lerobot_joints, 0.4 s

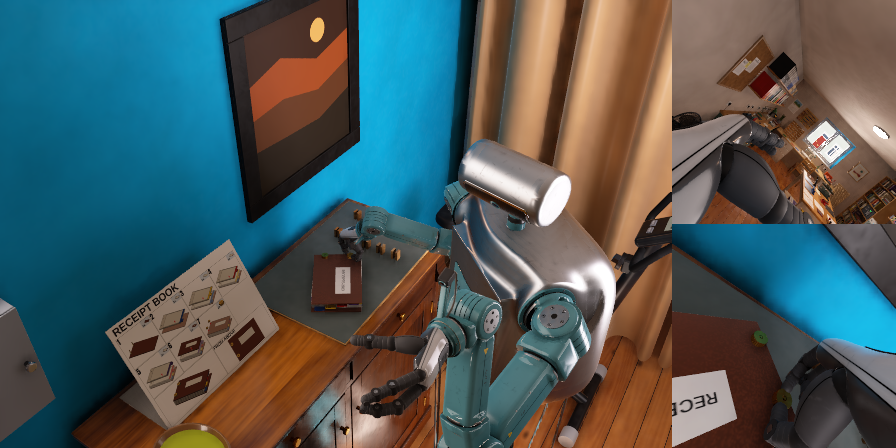R joints -19 22 32 124 2 -90 49, 264 -532 42, 0 0 -100, 38 -93 0, 7, tips 17 31 107, 18 61 109, 6 45 63. L joints 65 32 1 128 -1 -105 102, 465 407 611, 99 -11 0, -11 -99 0, 96, tips 15 12 123, 21 -106 124, 4 -106 125. Torso joints 514. Base. Camera 621 1024 1339, -16 -79 -59, -97 22 -3
{"right_j1.pos": -19.2, "right_j2.pos": 21.9, "right_j3.pos": 32.3, "right_j4.pos": 123.8, "right_j5.pos": 2.0, "right_j6.pos": -89.7, "right_j7.pos": 48.9, "right_grip.pos": 7, "right_thumb_x.pos": 16.6, "right_thumb_y.pos": 31.2, "right_thumb_z.pos": 106.7, "right_index_x.pos": 18.3, "right_index_y.pos": 61.4, "right_index_z.pos": 108.7, "right_middle_x.pos": 6.3, "right_middle_y.pos": 45.3, "right_middle_z.pos": 62.7, "left_j1.pos": 64.8, "left_j2.pos": 31.7, "left_j3.pos": 1.3, "left_j4.pos": 127.9, "left_j5.pos": -1.0, "left_j6.pos": -105.4, "left_j7.pos": 102.2, "left_grip.pos": 100, "left_thumb_x.pos": 15.1, "left_thumb_y.pos": 12.0, "left_thumb_z.pos": 123.1, "left_index_x.pos": 21.2, "left_index_y.pos": -105.6, "left_index_z.pos": 124.2, "left_middle_x.pos": 4.1, "left_middle_y.pos": -106.2, "left_middle_z.pos": 125.3, "t1.pos": 513.7, "forward.pos": 0.0, "left.pos": 0.0, "turn_left.pos": 0.0}

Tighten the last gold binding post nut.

{"right_j1.pos": -15.6, "right_j2.pos": 20.2, "right_j3.pos": 30.2, "right_j4.pos": 123.2, "right_j5.pos": -4.2, "right_j6.pos": -94.8, "right_j7.pos": 53.8, "right_grip.pos": 0, "right_thumb_x.pos": 21.1, "right_thumb_y.pos": 46.1, "right_thumb_z.pos": 97.9, "right_index_x.pos": 20.9, "right_index_y.pos": 45.5, "right_index_z.pos": 99.7, "right_middle_x.pos": 6.3, "right_middle_y.pos": 45.4, "right_middle_z.pos": 62.7, "left_j1.pos": 64.7, "left_j2.pos": 31.7, "left_j3.pos": 1.4, "left_j4.pos": 127.8, "left_j5.pos": -0.9, "left_j6.pos": -105.3, "left_j7.pos": 102.1, "left_grip.pos": 100, "left_thumb_x.pos": 15.1, "left_thumb_y.pos": 11.9, "left_thumb_z.pos": 123.1, "left_index_x.pos": 21.2, "left_index_y.pos": -105.6, "left_index_z.pos": 124.3, "left_middle_x.pos": 4.1, "left_middle_y.pos": -106.1, "left_middle_z.pos": 125.3, "t1.pos": 513.7, "forward.pos": 0.0, "left.pos": 0.1, "turn_left.pos": 0.0}
